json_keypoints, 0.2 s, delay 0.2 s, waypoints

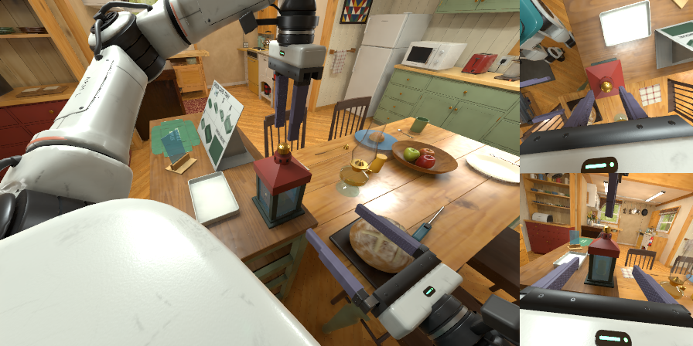R 389 85 182, 32 94 -12, 95 -33 0, 128. L 448 286 304, 0 0 -100, 41 91 0, 60. Base. Head 45 41. Camera 130 59 499, 53 53 -66, 70 -71 0
{"right": {"points": [350.2, -27.8, 196.1, 319.0, 109.0, 182.1, 458.9, 60.8, 182.0]}, "left": {"points": [447.7, 285.7, 423.9, 464.7, 321.8, 303.9, 431.7, 249.3, 303.9]}, "base": [0.0, 0.0, 0.000], "head": [0.780, 0.722]}

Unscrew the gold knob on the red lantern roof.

{"right": {"points": [351.4, -11.4, 162.2, 321.4, 126.3, 156.5, 461.0, 77.1, 156.1]}, "left": {"points": [447.2, 284.8, 424.3, 463.6, 321.2, 304.4, 431.7, 248.2, 304.3]}, "base": [0.2, 0.0, 0.000], "head": [0.765, 0.717]}
